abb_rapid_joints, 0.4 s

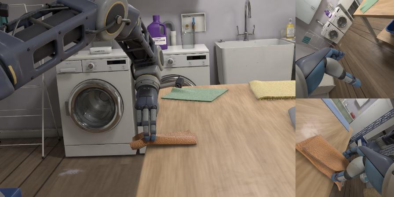R joints 35 65 23 61 148 -106 -9, 631 -403 22, -18 1 -98, -98 4 18, 65, tips 12 0 104, 20 78 105, 5 77 105, -8 33 55. L joints 2 9 31 117 134 -29 -117, 641 -41 215, 0 0 -100, -100 0 0, 81, tips 13 10 103, 18 -89 104, 3 -89 105, -11 -90 102. Torso joints 523. Camera -290 -481 318, 97 9 -22, 7 -100 -6
T_ROB_R: MoveAbsJ [35.5,64.9,23.2,60.5,148.0,-105.8,-8.7], vmax, fine, tool0;
T_ROB_R: g_MoveTo 64.9;
T_ROB_R: Set_thumb [12.3,-0.1,104.2];
T_ROB_R: Set_index [20.1,77.7,105.3];
T_ROB_R: Set_middle [5.3,77.1,105.4];
T_ROB_R: Set_ring [-8.2,33.5,55.3];
T_ROB_L: MoveAbsJ [1.9,9.2,30.7,116.5,133.9,-29.2,-117.1], vmax, fine, tool0;
T_ROB_L: g_MoveTo 80.6;
T_ROB_L: Set_thumb [12.6,10.3,103.3];
T_ROB_L: Set_index [17.8,-89.0,104.3];
T_ROB_L: Set_middle [3.4,-89.5,105.3];
T_ROB_L: Set_ring [-10.6,-90.1,102.1];
Set_torso [523.3];

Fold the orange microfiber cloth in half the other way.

T_ROB_R: MoveAbsJ [34.6,61.6,23.6,63.2,144.5,-106.3,-12.9], vmax, fine, tool0;
T_ROB_R: g_MoveTo 65.5;
T_ROB_R: Set_thumb [13.1,-0.2,104.2];
T_ROB_R: Set_index [19.8,78.2,105.2];
T_ROB_R: Set_middle [5.4,77.2,105.4];
T_ROB_R: Set_ring [-8.2,33.4,54.7];
